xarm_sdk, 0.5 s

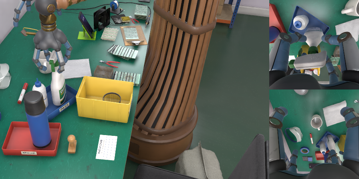R 635 -241 295, 2 0 -100, 0 100 0, 195, tips 0 -110 179, 109 0 179, 0 109 179, -109 0 179. L 695 20 214, 0 0 -100, 2 -100 0, 77, tips 0 45 179, 45 -1 178, 0 -51 178, -51 0 179. Camera 1136 1098 1096, -48 -57 -67, -79 60 6
right.set_servo_cartesian([634.5, -240.6, 294.9, -179.8, 1.4, -179.9])
right.set_gripper_position(850)
right.move_thumb(0.0, -109.6, 178.9)
right.move_index(109.4, -0.1, 179.0)
right.move_middle(0.0, 109.4, 179.0)
right.move_ring(-109.4, -0.1, 179.0)
left.set_servo_cartesian([695.1, 20.3, 213.8, -179.9, -0.1, 1.2])
left.set_gripper_position(334)
left.move_thumb(0.0, 45.1, 178.8)
left.move_index(44.5, -0.5, 178.2)
left.move_middle(-0.1, -51.4, 178.2)
left.move_ring(-51.3, -0.3, 178.6)

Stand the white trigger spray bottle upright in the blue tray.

right.set_servo_cartesian([634.3, -240.4, 295.1, -179.9, 1.4, -179.9])
left.set_servo_cartesian([694.3, 20.1, 273.8, -179.9, -0.1, 1.2])
left.set_gripper_position(315)
left.move_thumb(0.0, 44.7, 178.6)
left.move_index(45.7, 0.0, 178.7)
left.move_middle(-0.1, -45.9, 178.9)
left.move_ring(-46.2, -0.3, 178.7)
